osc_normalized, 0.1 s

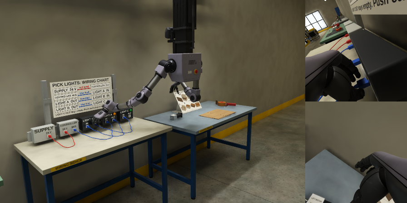R 385 -270 245, 0 0 -100, 100 0 0, 96, tips 15 -12 123, 26 105 124, 5 106 125, -16 106 122, -40 102 103. L 457 712 68, 25 11 -96, 7 -99 -9, 24, tips 15 -28 124, 22 -68 125, 5 -67 125, -11 -40 62, -27 -37 57. Base. Camera -1461 1746 677, 73 -66 -19, -68 -74 -3

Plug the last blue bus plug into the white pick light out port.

[0.000, 0.000, 0.000, 0.000, 0.000, 0.000, -1.00, 0.000, 0.000, 0.000, 0.000, 0.000, 0.000, 0.000, 0.000, 0.000, 0.000, 0.000, 0.000, 0.000, 0.000, 0.000, -0.022, -0.012, 0.049, 0.000, 0.000, 0.000, 0.28, -0.004, -0.016, -0.002, -0.004, 0.008, 0.003, 0.000, 0.000, 0.000, 0.000, 0.000, 0.000, 0.000, 0.000, 0.000, 0.000, 0.000, 0.000]
